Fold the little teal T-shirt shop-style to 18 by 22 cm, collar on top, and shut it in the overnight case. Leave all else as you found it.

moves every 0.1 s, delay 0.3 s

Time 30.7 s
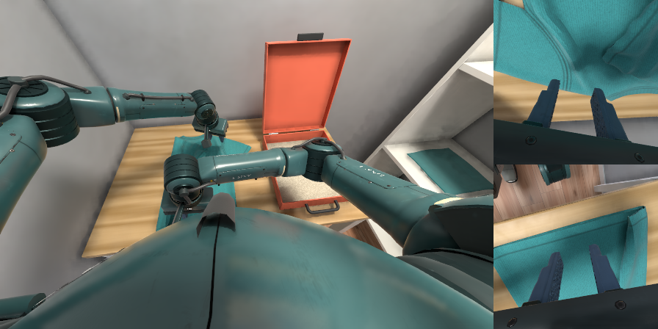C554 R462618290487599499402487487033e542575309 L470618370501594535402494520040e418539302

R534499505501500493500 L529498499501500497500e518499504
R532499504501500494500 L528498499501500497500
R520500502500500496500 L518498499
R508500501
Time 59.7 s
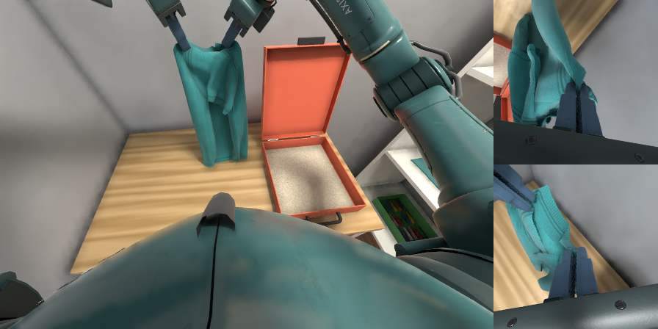C554 R486533368447573543536474590004e571537319 L462534363513591540447473580003e405503288

R508473492505496499500 L507473492506504500500
R508474492506497499500 L508474492507503500500
R507474492506497499500 L508474492508503500500
R506476492505497499500 L507475493507503499500e499489492
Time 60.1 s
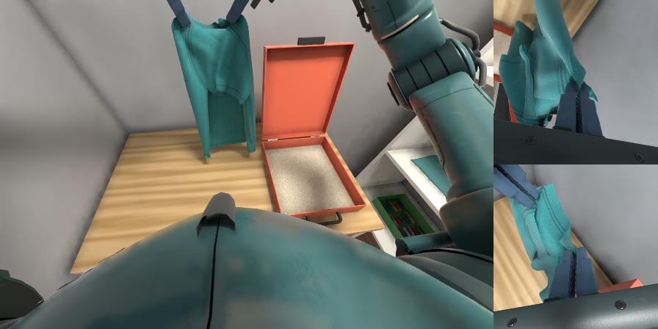C554 R490520365445571545530466589004e573531319 L466520360516586548451465580003e405499286

R504485495503498500500 L505484495504503499500
R502494498
hold
hold
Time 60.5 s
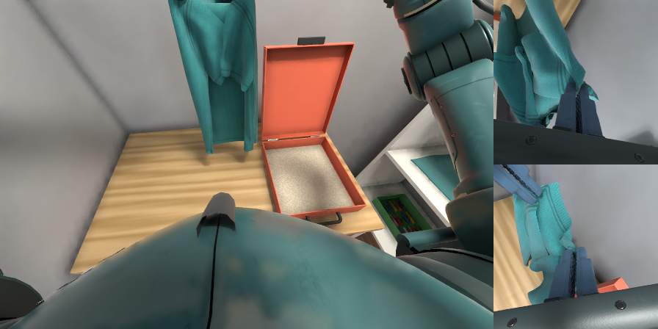C554 R493510362444568548526460588004e574526318 L469511357519581555454458578003e405496283

hold
hold
hold
hold
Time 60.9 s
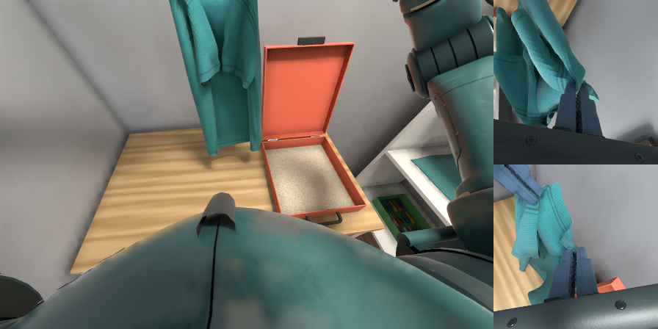C554 R493510362444568548526460588004e574526318 L469511357520581555454458578003e404496283

hold
hold
hold
hold
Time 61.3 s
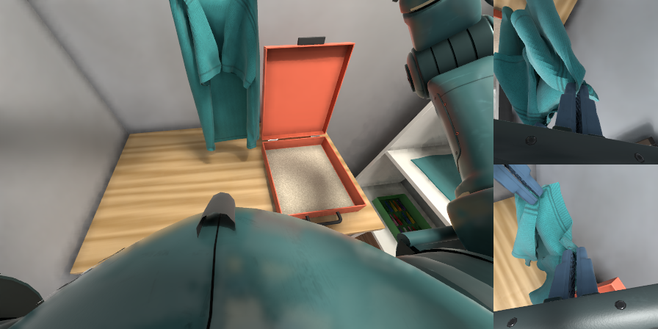C554 R493510362444568548526460588004e574526318 L469511357520581555454458578003e404496283

hold
hold
hold
hold
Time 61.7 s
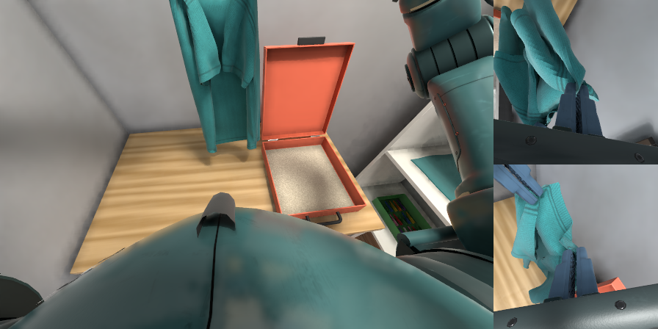C554 R493510362444568548526460588004e574526318 L469511357519581555454458578003e404496283

hold
hold
hold
hold
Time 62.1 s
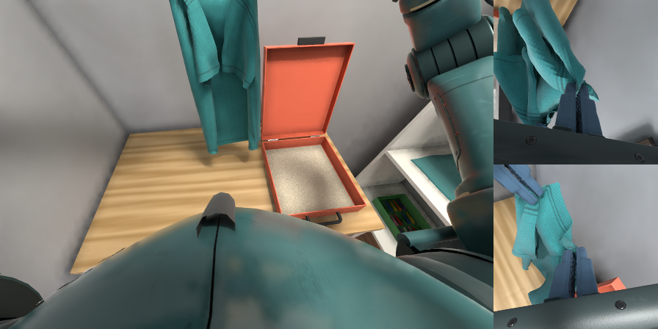C554 R493510362444568548526460588004e574526318 L469511357519581555454458578003e404496283

hold
hold
hold
hold
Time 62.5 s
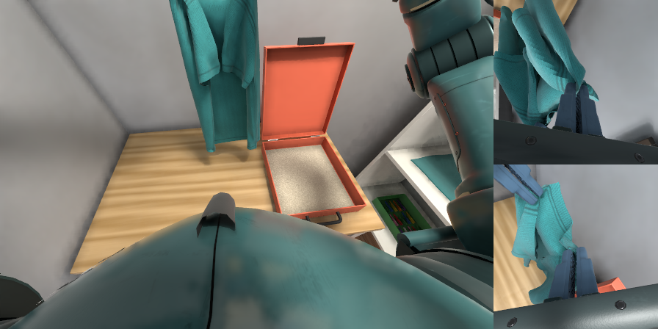C554 R493510362444568548526460588004e574526318 L469511357519581555454458578003e404496283

hold
hold
hold
hold
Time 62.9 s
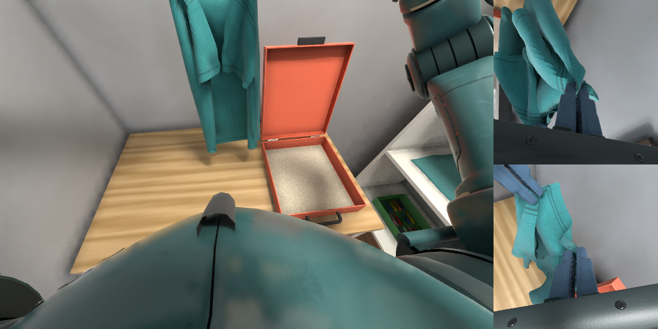C554 R493510362444568548526460588004e574526318 L469511357519581555454458578003e404496283

hold
R499500500
R498500501 L499500501 B499499500
R497500502 L497500502 B498498500
R497500502 L496500503 B496497500
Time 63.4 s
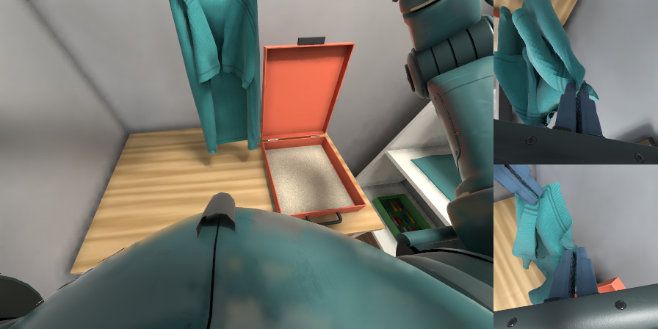C554 R493510362444568548526460588004e574526318 L469511357519581555454458578003e404496283

R496500503 L495499504 B495495500
R494500505 L493499505 B494494500
R492499506 L492500505 B494493500
R491500507 L491501506 B493492500
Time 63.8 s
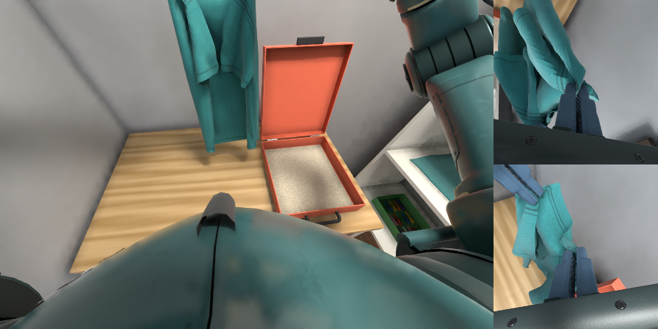C554 R491510362444568548526460588004e573526318 L468511358520581555454458578003e405496283

R489500507 L490500507 B492491500
R490500507 L489499508 B491490500
R489499508501500500500 L488500509 B490490500
R488499509 L487500509 B489489500
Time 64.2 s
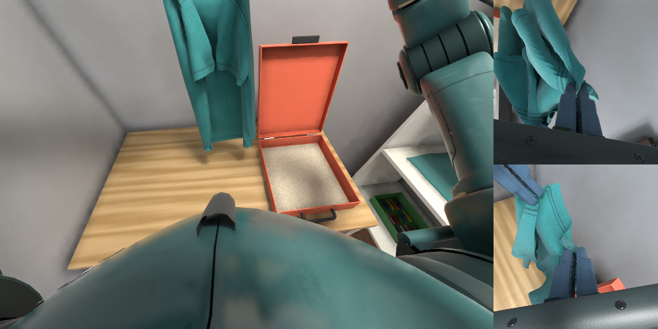C554 R488510365444568548526460588004e570525318 L464511360520581555454458578003e404497283

R487500509 L487500509 B488488500
R486500509 L487499509 B488488500
R487500510 L487500510501500501500 B488488500
R486500510 L486500511 B489488500
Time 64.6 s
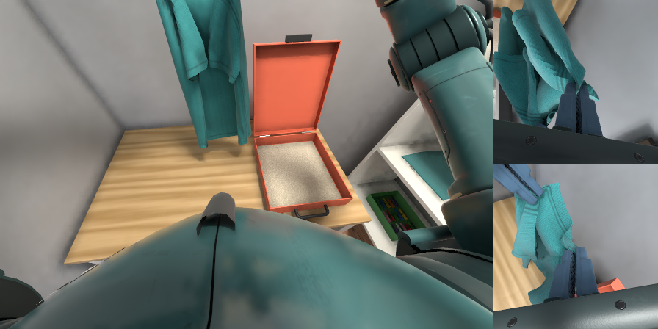C554 R483510369444568548526459588004e565524319 L459511364520581555454458578003e403499283

R486500510 L485500511 B489487500
R487499510 L487500510 B488488500
R487499510 L488500509 B488488500
R487500509 L487500508 B489488500
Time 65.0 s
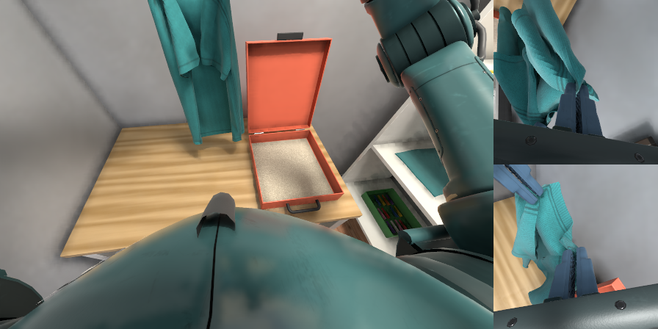C554 R477510373444568548526459588004e559522319 L453511368519581555454458578003e403500284

R488500508 L487500508 B490489500
R489500509 L489500509 B490490500
R489500508 L489500508 B491490500
R490500506 L490499507 B492491500
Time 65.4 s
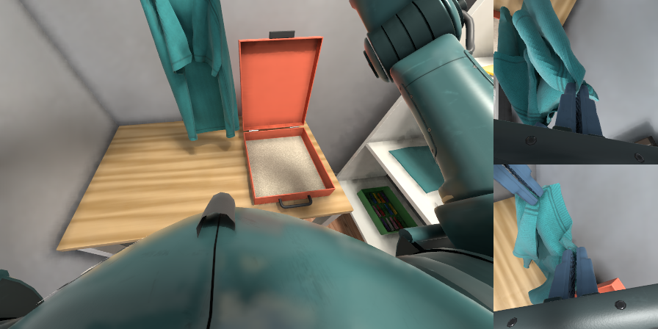C554 R471510377444568548526459588004e552520319 L447511372519581555454457578003e402501285

R492500506 L492500507e503498501 B493492500
R493500506 L493500506e503497500 B493494500
R493500504 L493500504 B494495500
R495499503 L495499503 B496496500
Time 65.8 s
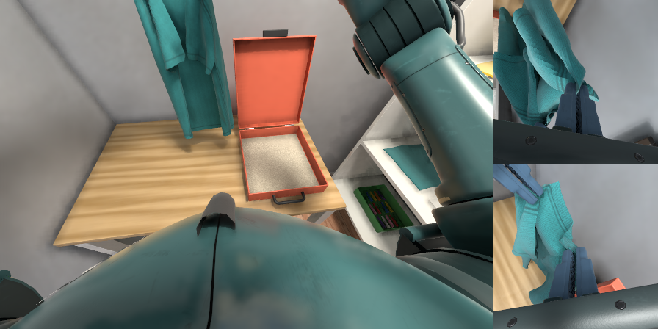C554 R467510380444568548526459588004e548518318 L444511375519581555454458578003e403501285

R497499503 L496500503 B497496500
R498500503
hold
hold
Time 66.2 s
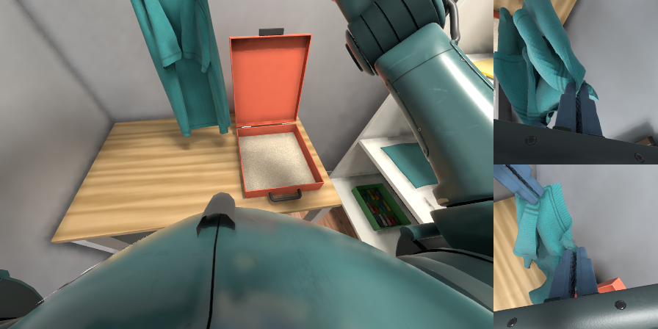C554 R465510382444568548526459587004e545517318 L441511377519581555454457578003e404501286

hold
hold
hold
hold
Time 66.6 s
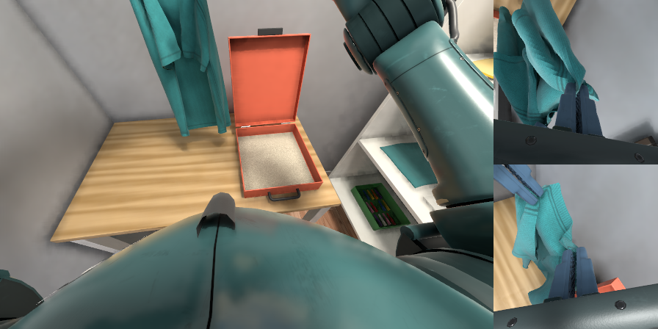C554 R464510382444568548526459587004e544517318 L441511377519581555454457578003e404501286

hold
hold
hold
hold
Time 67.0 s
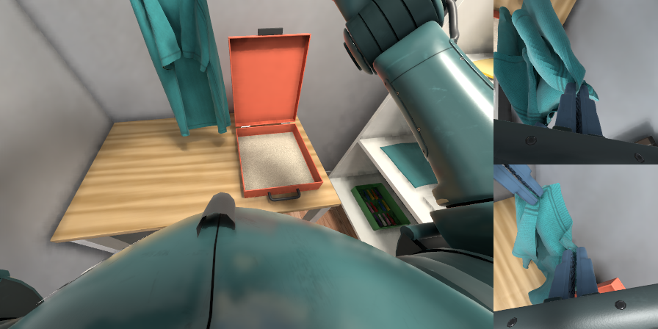C554 R465510382444568548526459587004e544517318 L441511377519581555454457578003e404501286

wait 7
R501500488499499500500 L501500487499501500500
R502500476 L502501475498501500500
R503500470498499501500 L502500469498501501500
R503500470498499501500 L502501470497501501500
R503502471497498501500 L502502471497501500500
R502502471 L502502471497501500500e486498486
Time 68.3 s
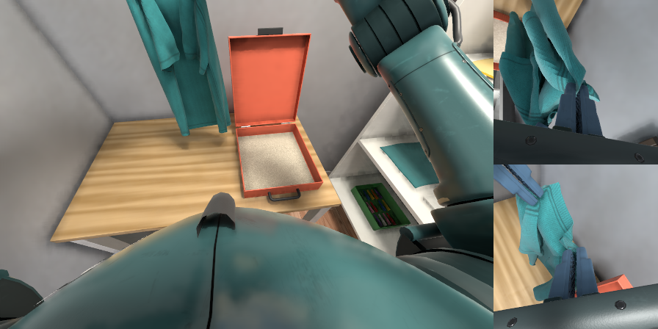C554 R465510374443568547526461588004e549519319 L442511369519582554455459579003e398501282

R502502471498499500500 L502501470497501501500e488497487
R503501470498499500500 L503501470497501501500e489498488
R503501471497498501500 L502502471497501501500e489499488
R502502471497498501500 L502502472497502500500
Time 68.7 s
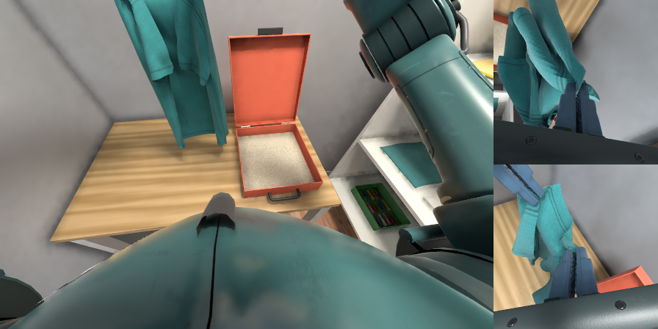C554 R466510362442568544525463590004e554521319 L443512357519584550456461581003e392501276

R503502471498498501500 L502502472497502500500
R504502472498499501500 L503501473497501501500
R503503472498498501500 L504501473497501501500
R503503472498498501500 L504502472496501501500
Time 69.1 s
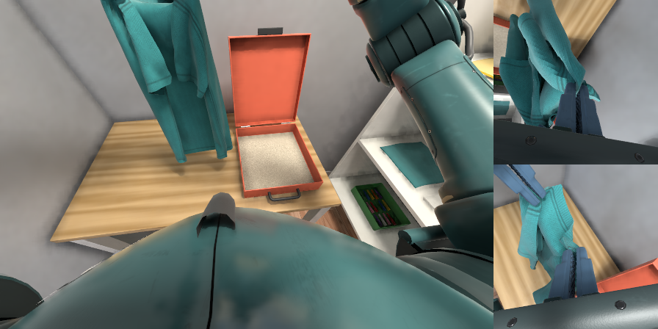C554 R468511348440569540523467591004e557523320 L444512343520586547458465584003e387501271

R502503470498498501500 L503504470496501501500
R502504468497498501500 L503505468496501502500e493497488
R503505468497498501500 L503505467496501502500e493497487
R504505469498499502500 L504505467496501502500e494498489
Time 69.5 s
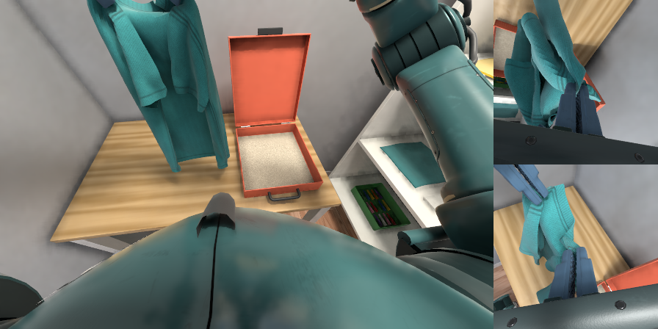C554 R469512337438569537522469593004e560524320 L445513333519588543459468585003e384501267

R503506469498499502500e501507501 L504506468496501502500e494500490
R502506469498498502500 L503507469496501502500e495499491
R502507471498498501500 L502508470496500502500
R503507473498498501500 L502508472497500502500
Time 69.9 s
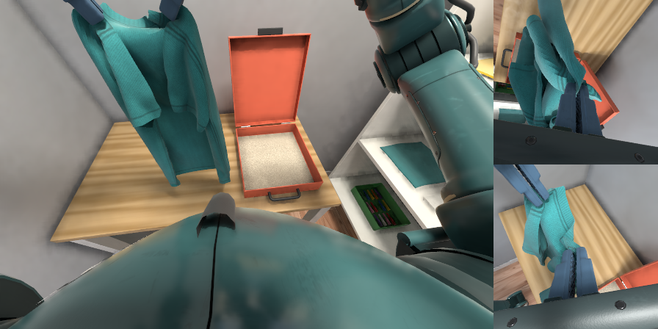C554 R470515324435568534521473594004e561526320 L447516319517591538461471587003e381500263

R503509475498499501500 L502508475497501502500
R502510477498499501500 L502508478497501502500
R501510480499499501500 L502509481
R502510483 L502510484
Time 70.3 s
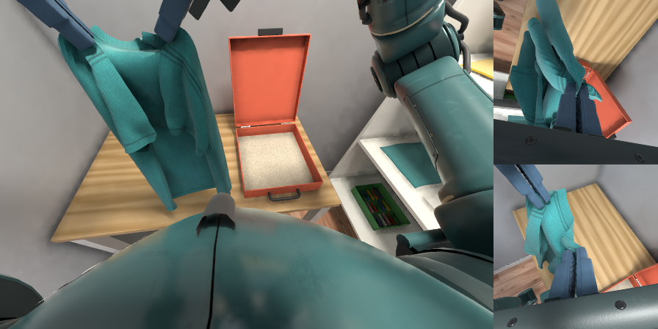C554 R471518313433568531519475595004e561528320 L448519308514593534462473589003e379501259

R502511486 L502511486
R502512488 L502512488
R501513490 L501513490
R501514492499500500500 L500514493
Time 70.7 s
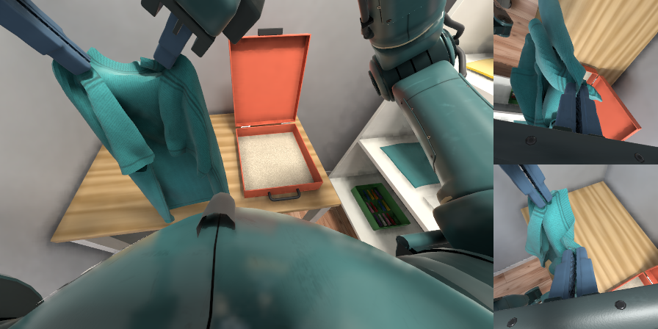C554 R472522305432567530519476595004e562529320 L449523301513594533462474589003e377502257

R500514497 L500514498499500500500e497503497
R500513503499501500500 L500513502
R499513507499502500500 L499513506498499500500
R499513509498503500500 L499513509
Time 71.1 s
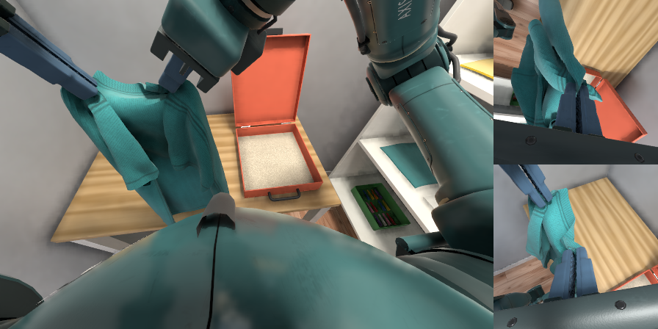C554 R473528302432567530519477595004e562532321 L449529298513594532462475589003e376504255

R499515511498503500500 L498514511499498500500
R500515513498503500500 L498515512499498500500
R499516515499503500500 L498516514498498499500
R498517518498504500500 L498516517498498499500
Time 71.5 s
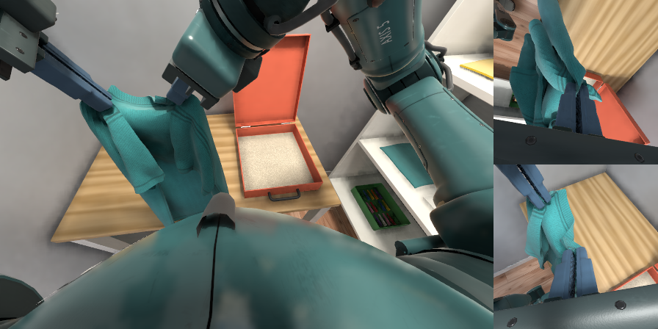C554 R472534306433568531522479595004e564537320 L449535301513594531461477589003e375506257

R497518520498505499500 L497518519498498500500
R497518521498505498500 L497518521499497500500
R497517522498504498500 L497518522499497500500
R498518522498504499500 L497517523499497500500e503504508
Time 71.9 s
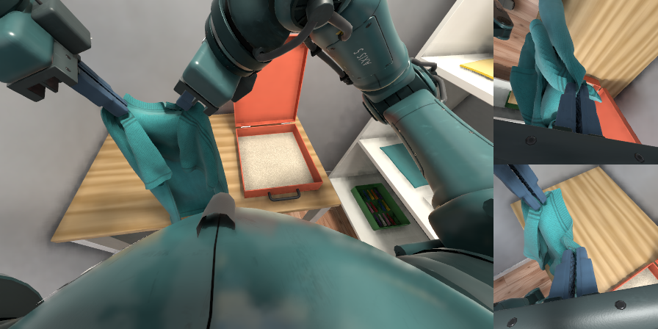C554 R471542314436569533528482594004e566542320 L447543309513595528458480588003e375509260

R498519523498505499500 L497518523498497500500e504503509
R498519523498505499500 L497519523498497499500
R497518523497504499500 L497519523499497499500
R498519522497505499500 L497519523499496499500
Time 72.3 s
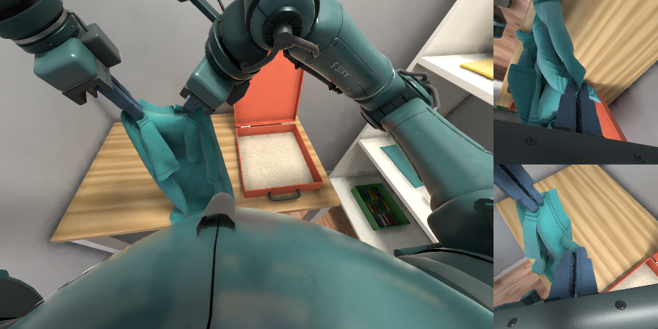C554 R470548322439572534533484593004e567546319 L446549317512596527454482587003e377511264

R498519522498505500500 L497518523498496499500
R498520522498505500500 L497519523498497499500
R498520523498505500500 L497520522499497499500
R497520523498505500500 L497521522499496499500
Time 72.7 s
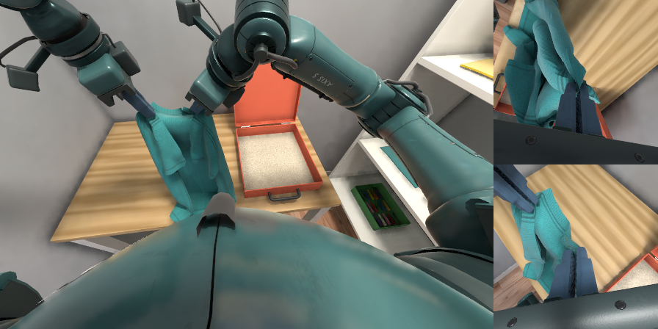C554 R469556332442573536539487591004e567551318 L445557327512596525449485585003e379515269

R497522522498505500500 L497522522499496499500
R497522522498505500500 L497522522499496499500e507506511
R497522523498505500500 L498522523499496498500
R496521523498505500500 L497521523499496498500
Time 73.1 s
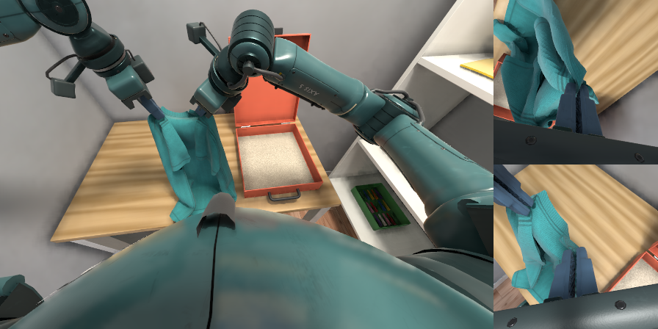C554 R468566342445575537546490588004e567555318 L443567337512597523444487582003e381519273

R496522522498505500500 L497522523499496498500
R497522521498505500500 L496522522499496498500
R497521522499505500500 L497521522500496498500
R497521523499505501500 L497521521501496498500
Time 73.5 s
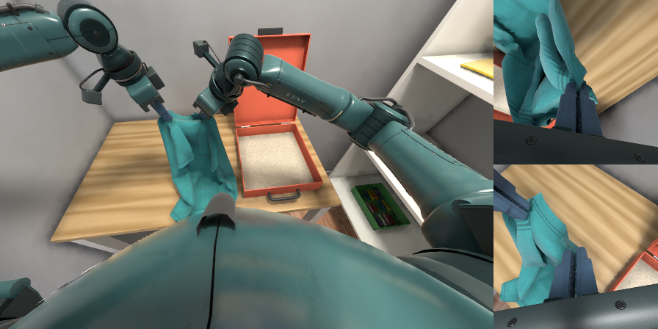C554 R467574351448576538552492585004e565558317 L443575346513597522440490579003e384522278

R497521522500504501500 L498521521501497498500
R498521522500505502500 L497521521501497497500
R498521521500505502500 L497521521501496497500e508510509
R497521521501505502500 L497522521502496497500e507509507
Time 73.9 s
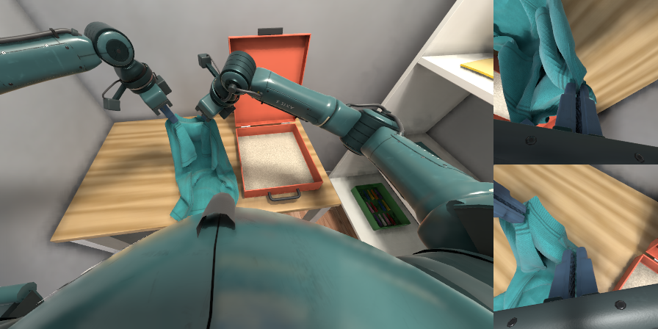C554 R465583360450576541557494582004e562562316 L441584355515596523436492576003e387527283

R497521521501504503500 L498521521503496496500
R498522521501505503500 L498520520503496496500
R499521520502505503500 L498520520503496496500
R498520518502504503500 L499520519503497496500
